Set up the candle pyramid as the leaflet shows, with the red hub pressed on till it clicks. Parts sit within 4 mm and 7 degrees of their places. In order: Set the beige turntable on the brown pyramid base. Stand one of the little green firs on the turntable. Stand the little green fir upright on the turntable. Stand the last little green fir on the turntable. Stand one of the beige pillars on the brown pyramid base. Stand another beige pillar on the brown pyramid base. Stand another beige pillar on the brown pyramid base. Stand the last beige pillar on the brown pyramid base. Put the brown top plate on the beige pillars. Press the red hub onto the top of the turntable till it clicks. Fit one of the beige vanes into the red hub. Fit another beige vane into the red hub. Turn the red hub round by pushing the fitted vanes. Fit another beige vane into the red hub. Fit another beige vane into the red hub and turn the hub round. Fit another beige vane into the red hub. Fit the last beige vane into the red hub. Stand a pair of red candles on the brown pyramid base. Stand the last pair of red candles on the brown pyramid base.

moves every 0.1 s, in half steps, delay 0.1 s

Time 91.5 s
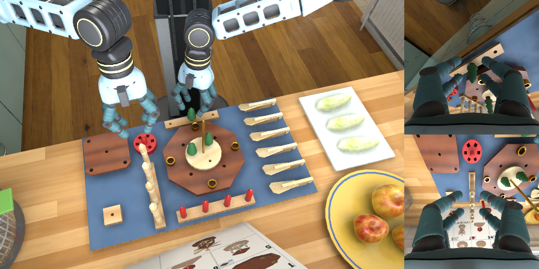C559 R463632336505597477597501525029t519477631i519523631m481523631r481477631e394585387 L492665373491598482592501460034t519525631i519475631m481475631r481525631e567582394

L501514503
L501510503
L501506503
hold
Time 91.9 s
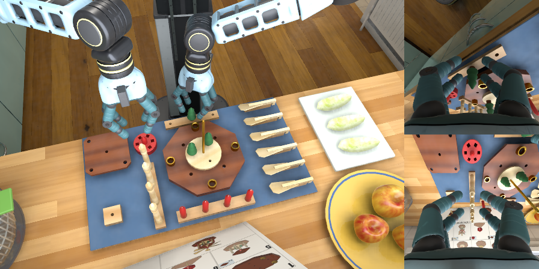C559 R463632336505597477597501525029t519477631i519523631m481523631r481477631e394585387 L492667373491598482592501460034t519525631i519475631m481475631r481525631e566584394

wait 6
L502500501r500499500
L502502501t500499500i500502500m500501500
L502504501i500501500r500498500
L501506503i500502500
